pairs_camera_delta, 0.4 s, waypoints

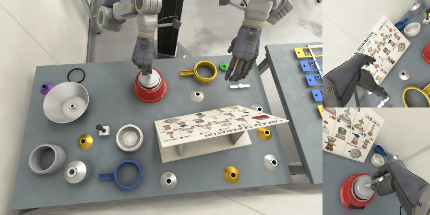R -52 -156 704, -2 36 93, -18 92 -36, 9, tips 15 31 124, 24 54 126, 6 56 125, -10 43 56, -22 41 51. L 247 -158 618, -2 33 95, 17 -93 33, 96, tips 15 12 123, 21 -106 124, 4 -106 125, -13 -107 122, -28 -104 102. Base. Camera 791, 2 -33 -94

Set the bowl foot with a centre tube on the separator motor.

R: position x=+0 y=+2 z=+7 rotation rx=+0.2 ry=-1.6 rz=-4.5 grip=-9 thumb thumb_x=+4 thumb_y=+21 thumb_z=-7 index index_x=-3 index_y=-13 index_z=-5 middle middle_x=+0 middle_y=-7 middle_z=-3 ring ring_x=+0 ring_y=+0 ring_z=+0 little little_x=+1 little_y=+0 little_z=+1 | L: position x=+0 y=+0 z=+0 rotation rx=-0.1 ry=+0.0 rz=+0.0
